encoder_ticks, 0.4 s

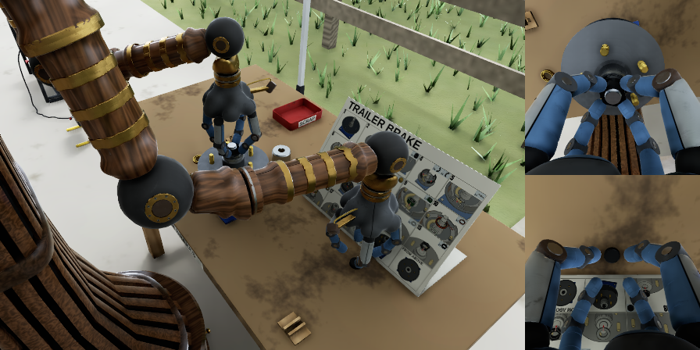R joints 77 15 -65 83 14 -89 -58, 545 -468 64, 0 0 -100, 71 70 0, 53, tips 0 -36 178, 36 0 179, 0 37 178, -37 0 179. L joints -36 6 -8 102 1 -107 166, 441 -96 181, 0 0 -100, 53 -85 0, 37, tips 0 29 178, 25 0 178, 0 -27 178, -26 0 179. Torso joints 640. Base. Camera 22 -794 797, 45 60 -66, 81 -59 0
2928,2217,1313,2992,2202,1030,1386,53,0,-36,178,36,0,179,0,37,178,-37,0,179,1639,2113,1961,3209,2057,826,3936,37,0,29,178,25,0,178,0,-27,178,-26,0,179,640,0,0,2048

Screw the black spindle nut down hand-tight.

2929,2217,1313,2992,2202,1030,1386,54,0,-36,178,36,0,179,0,37,178,-36,0,179,1650,2115,1949,3207,2059,825,3746,22,0,19,174,12,0,172,0,-13,171,-11,0,171,640,0,0,2048
